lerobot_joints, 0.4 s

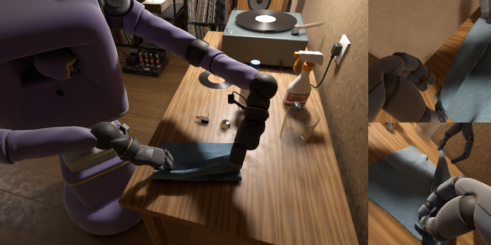R joints 78 -6 -97 70 -139 38 -140, 511 192 15, 10 14 -99, 56 81 17, 0, tips 17 37 104, 26 48 106, 7 48 106. L joints 56 46 -31 64 88 -71 -56, 617 389 65, 6 -8 -99, -60 79 -10, 45, tips 16 -10 106, 26 -70 107, 7 -70 107. Torso joints 255. Camera 883 89 566, -65 33 -69, 48 87 -4
{"right_j1.pos": 78.0, "right_j2.pos": -6.0, "right_j3.pos": -96.5, "right_j4.pos": 70.2, "right_j5.pos": -138.6, "right_j6.pos": 38.4, "right_j7.pos": -139.6, "right_grip.pos": 0, "right_thumb_x.pos": 17.2, "right_thumb_y.pos": 36.6, "right_thumb_z.pos": 103.6, "right_index_x.pos": 26.3, "right_index_y.pos": 48.2, "right_index_z.pos": 106.2, "right_middle_x.pos": 7.2, "right_middle_y.pos": 48.2, "right_middle_z.pos": 106.2, "left_j1.pos": 56.2, "left_j2.pos": 45.7, "left_j3.pos": -30.7, "left_j4.pos": 64.0, "left_j5.pos": 87.5, "left_j6.pos": -70.8, "left_j7.pos": -56.2, "left_grip.pos": 55, "left_thumb_x.pos": 16.4, "left_thumb_y.pos": -9.8, "left_thumb_z.pos": 105.7, "left_index_x.pos": 26.3, "left_index_y.pos": -70.4, "left_index_z.pos": 106.7, "left_middle_x.pos": 7.2, "left_middle_y.pos": -70.4, "left_middle_z.pos": 106.7, "t1.pos": 255.5}

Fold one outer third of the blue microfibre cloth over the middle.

{"right_j1.pos": 77.7, "right_j2.pos": -6.0, "right_j3.pos": -96.7, "right_j4.pos": 69.9, "right_j5.pos": -138.6, "right_j6.pos": 38.4, "right_j7.pos": -139.6, "right_grip.pos": 2, "right_thumb_x.pos": 17.0, "right_thumb_y.pos": 31.3, "right_thumb_z.pos": 104.8, "right_index_x.pos": 26.3, "right_index_y.pos": 47.6, "right_index_z.pos": 106.3, "right_middle_x.pos": 7.2, "right_middle_y.pos": 48.3, "right_middle_z.pos": 106.0, "left_j1.pos": 62.5, "left_j2.pos": 40.5, "left_j3.pos": -37.0, "left_j4.pos": 55.8, "left_j5.pos": 81.1, "left_j6.pos": -75.1, "left_j7.pos": -57.1, "left_grip.pos": 24, "left_thumb_x.pos": 16.5, "left_thumb_y.pos": -20.3, "left_thumb_z.pos": 105.7, "left_index_x.pos": 26.3, "left_index_y.pos": -56.2, "left_index_z.pos": 106.7, "left_middle_x.pos": 7.2, "left_middle_y.pos": -56.2, "left_middle_z.pos": 106.7, "t1.pos": 255.3}
